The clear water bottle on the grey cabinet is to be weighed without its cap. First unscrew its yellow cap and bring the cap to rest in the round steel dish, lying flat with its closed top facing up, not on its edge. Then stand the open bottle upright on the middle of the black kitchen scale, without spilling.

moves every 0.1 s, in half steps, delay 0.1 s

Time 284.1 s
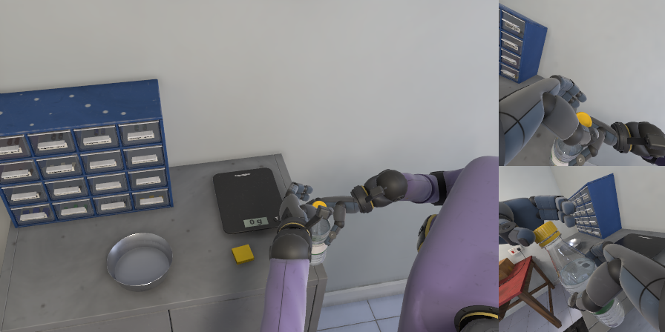C543 R540717428451547427417500556050t512508605i526574607m507574607e632739485 L538694428571542556562500421049t517493605i526428606m507428606e518677311

Rt507550481 L501498503499512502500
L502498501498516504500t499497500
L502496501498518504500
R504496500499500502500 L502496501498520504500
R504496500498500504500 L502496501498522504500
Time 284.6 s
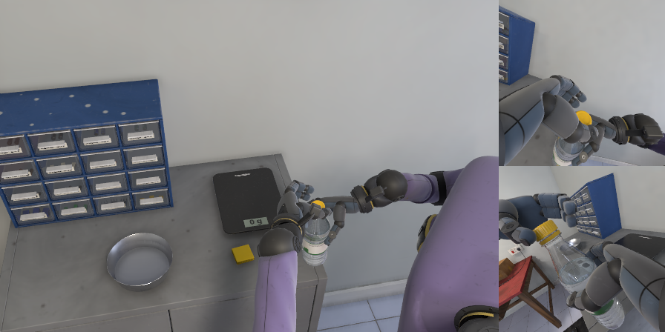C543 R540717428451548427417500556050t514508605i526574607m507574607e632739485 L538694428577545545551500414047t517491606i526428606m507428606e517682314

R504496502495500504500 L499496502498524504500
R504496500493500505500 L501494503500524504500
R504496500490500506500 L502496501500522504500t499500500
R504496500491500509500 L502496501498520504500e495502527
R502498501491500509500 L502496501499516502500t500501500
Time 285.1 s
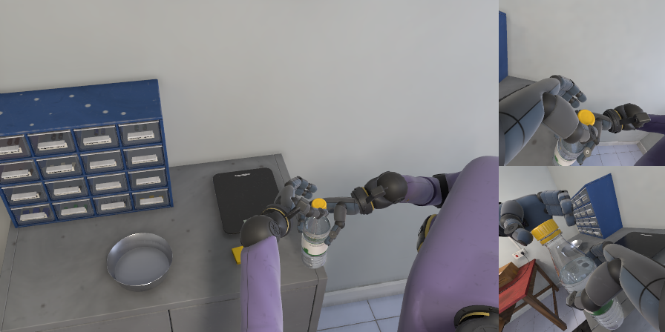C543 R540716428450541424417500555050t515508605i526574607m507574607e634741484 L537694428583548527531500405046t516490606i526428606m507428606e515686321

R502498501492500507500t505550481 L502496501499514502500
R502498501494500503500 L503498499499510502500t501501500
R503496499495500502500 L503498499499506502500
hold
hold
